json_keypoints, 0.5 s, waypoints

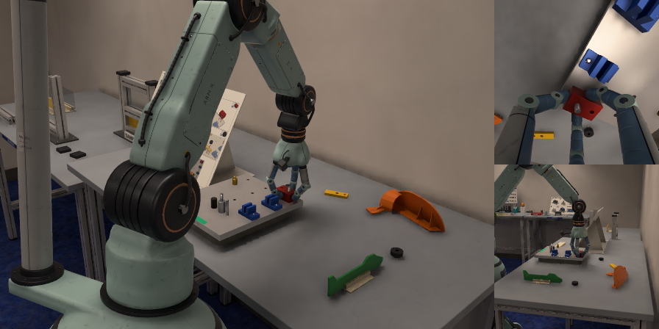R 456 -62 63, 1 2 -100, 40 91 3, 30, tips 0 -21 145, 21 12 145, -21 12 145. Base. Camera -623 -450 612, 84 39 -38, 43 -90 1
{"arm": {"points": [454.2, -64.9, 182.7, 445.5, -84.8, 62.1, 465.7, -39.2, 63.4], "thumb": [0.0, -20.6, 144.5], "index": [20.9, 12.2, 145.0], "middle": [-20.6, 12.4, 144.8]}, "base": [0.0, 0.0, 0.000]}

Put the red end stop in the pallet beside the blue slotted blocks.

{"arm": {"points": [454.0, -65.0, 180.6, 443.5, -89.2, 59.9, 467.5, -35.2, 61.5], "thumb": [0.0, -25.7, 144.8], "index": [25.2, 14.9, 145.5], "middle": [-24.9, 15.1, 145.2]}}
